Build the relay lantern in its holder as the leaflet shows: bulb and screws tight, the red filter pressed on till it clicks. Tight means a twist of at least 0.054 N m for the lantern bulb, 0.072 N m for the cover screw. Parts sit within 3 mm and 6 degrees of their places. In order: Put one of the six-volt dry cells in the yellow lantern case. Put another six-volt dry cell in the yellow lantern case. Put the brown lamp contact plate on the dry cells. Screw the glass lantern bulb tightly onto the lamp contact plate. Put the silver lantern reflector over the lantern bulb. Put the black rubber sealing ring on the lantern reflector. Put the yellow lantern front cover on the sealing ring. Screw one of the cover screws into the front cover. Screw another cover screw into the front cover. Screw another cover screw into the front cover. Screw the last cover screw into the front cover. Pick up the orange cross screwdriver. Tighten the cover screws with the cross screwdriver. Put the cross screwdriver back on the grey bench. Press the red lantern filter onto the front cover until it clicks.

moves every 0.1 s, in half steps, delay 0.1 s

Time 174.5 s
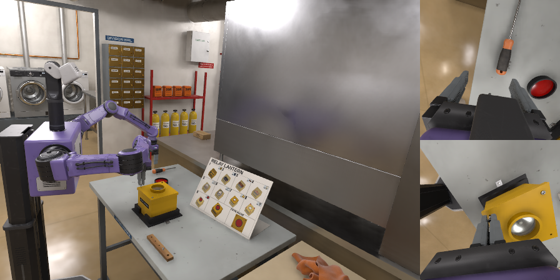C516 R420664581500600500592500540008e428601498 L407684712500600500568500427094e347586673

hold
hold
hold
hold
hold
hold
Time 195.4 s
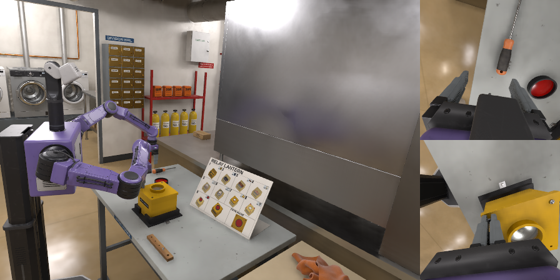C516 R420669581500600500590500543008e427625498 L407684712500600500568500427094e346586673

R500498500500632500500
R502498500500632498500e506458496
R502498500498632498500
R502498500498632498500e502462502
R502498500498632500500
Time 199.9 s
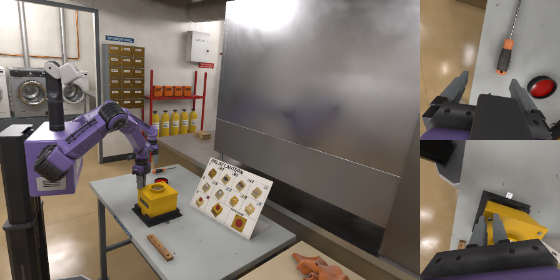C516 R420669581500600500528500596017e407562516 L407684712500600500568500427094e346586673

R500500500500368502500e550548460
R500500500500366500500
R500500500500366500500e540548468
R500500500500368500500
R500500500500368500500e535554472
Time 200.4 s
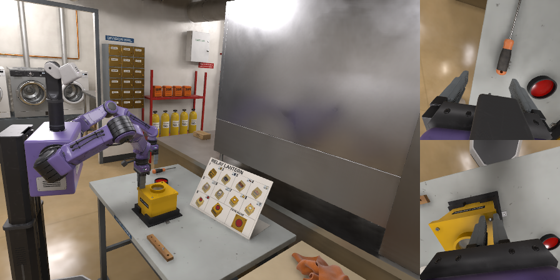C516 R420669581500600500431500573017e417572508 L407684712500600500568500427094e346586673

R500502498500368500500
R500502498500366500500e527552479
R500500500500366500500
R500500500500368500500e521550481
R500500500500368500500
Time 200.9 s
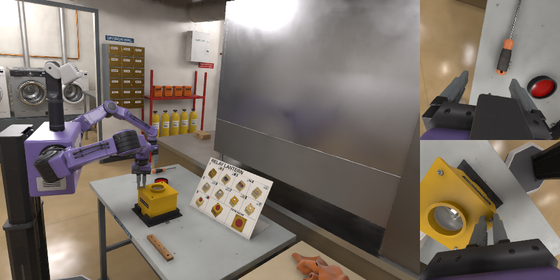C516 R420669581500600500402500478017e424583503 L407684712500600500568500427094e346586673

R500500500500368500500e517552487
R498500500500366500500
R498500500500366500500e513550489
R498500498500366500500
R500500500500366500500e511554489
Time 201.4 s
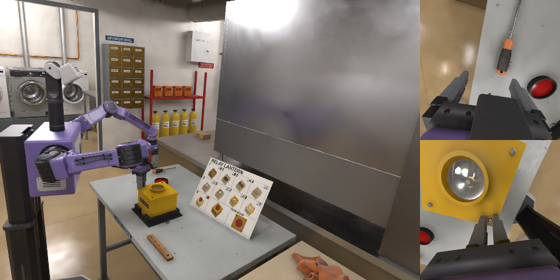C516 R420669581500600500469500405017e427594500 L407684712500600500568500427094e346586673

R500500500500374500500
R500502500500414502500
R500502500500458500500
R500500500
R500500500500498500500
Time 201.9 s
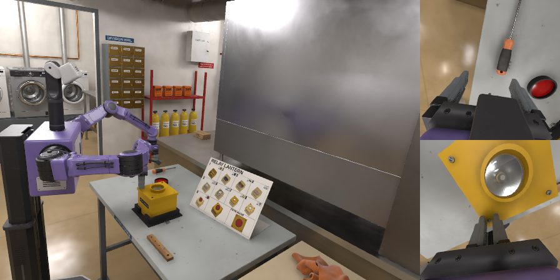C516 R420669581500600500537500407017e429603498 L407684712500600500568500427094e346586673

hold
R500500498
hold
hold
R500502500
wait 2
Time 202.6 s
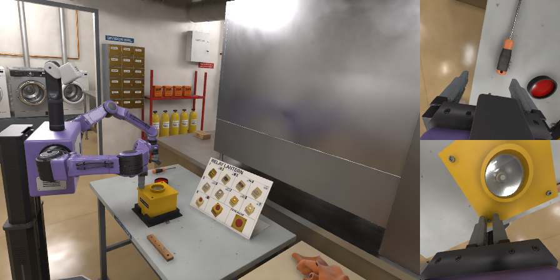C516 R420669581500600500537500407017e429603498 L407684712500600500568500427094e346586673

hold
R498500500500504500483
R498500500500514500500
R500500500500548500500e498486502
R500500500500588500500
R500500500500614500500e494462508
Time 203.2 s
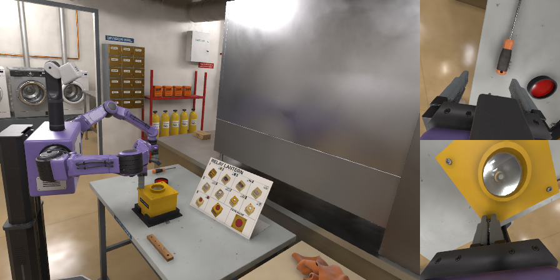C516 R420669581500600500527500404008e429602498 L407684712500600500568500427094e346586673

R500500500500624498500e494462506
R500500500500626498500
R500500502500626500500
R500500502500626500500e487454513
R500500502500626500500
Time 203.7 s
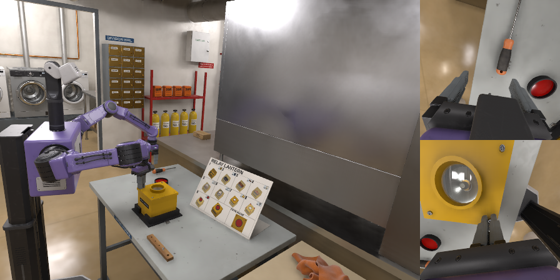C516 R420669581500600500439500420008e427592500 L407684712500600500568500427094e346586673

R500500502500628500500e485460515
R502498502500628500500
R502498502500626500500
R502498502500626500500e477452519
R502498500500626500500
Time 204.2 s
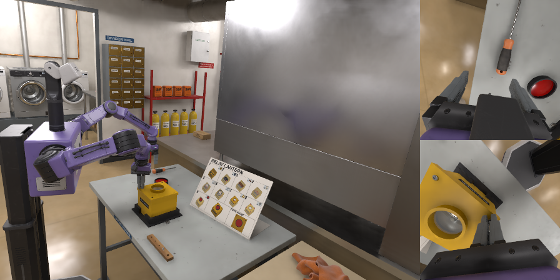C516 R419670581500600500400500506008e423582503 L407684712500600500568500427094e346586673

R502498500500626500500e473456523
R504498500500626500500
R504498500498626498500e467456528
R504498500498626498500
R504498500498626498500
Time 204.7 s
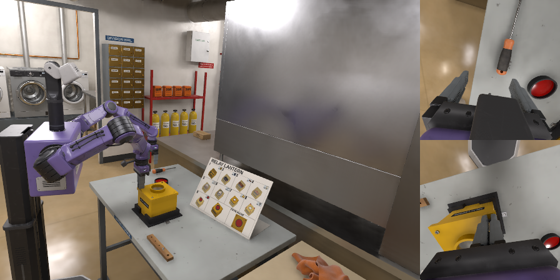C516 R419670581499600500450500586008e417572509 L407684712500600500568500427094e346586673

R504496500500626498500e456456532
R504496500500624498500
R504496500500612498500
R504496500500598498500e461472528
R504496500500588498500
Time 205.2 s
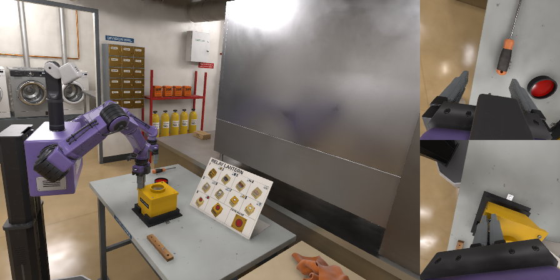C516 R419670581499600500541501591008e407563516 L407684712500600500568500427094e346586673

R504496500500584498500
R502496500500584498500
R502496500500584498500e465482524
R502496500500584498500
R502496500500580500500
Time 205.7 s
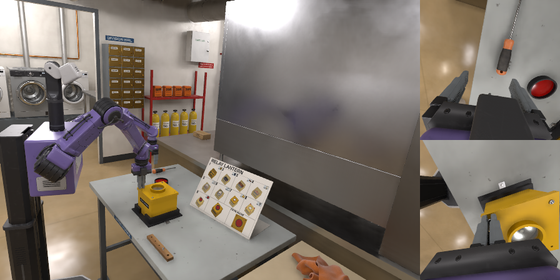C516 R419670581500600500589500545008e399558522 L407684712500600500568500427094e346586673

R502496500500556500500
hold
hold
hold
R502496500500500500519
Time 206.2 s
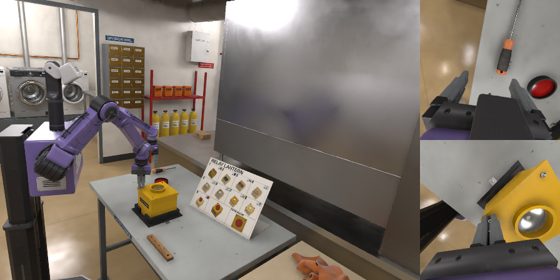C516 R420670581500600500600500509008e395557525 L407684712500600500568500427094e346586673

hold
hold
hold
R498496498500496500500
R502468492500482500500
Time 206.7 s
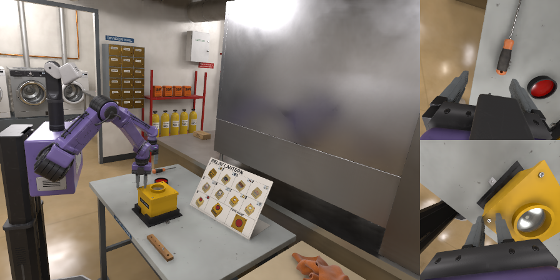C516 R420669581500600500600500509027e395557525 L407684712500600500568500427094e346586673

R509444480500466500500
R529446447500442500500e524480419
R547468410500422500500e545492394
R562494383500410500500e558506377
R568506375500406500500e556518373
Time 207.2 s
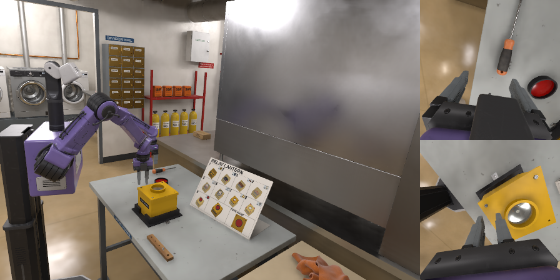C516 R424661573500600500592500539027e398553513 L407684712500600500568500427094e346586673

R568512373498406500500e551530370
R566514375498406500500e541540370
R566518375498406500500e532550371
R566522375498406500500e524558375
R566534377498406500500e520568381
